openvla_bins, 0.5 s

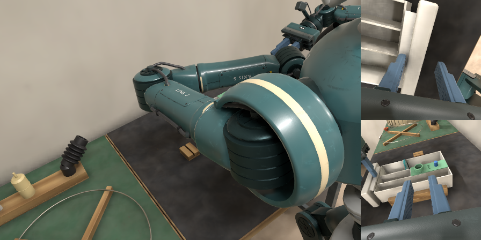R 308 -205 925, -76 64 -12, -51 -48 71, 25. L 268 35 777, 13 76 64, 55 48 -68, 46. Base. Camera 640, -15 -77 -62

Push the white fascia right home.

128 128 128 128 128 128 193 121 99 104 125 128 126 232 128 128 128
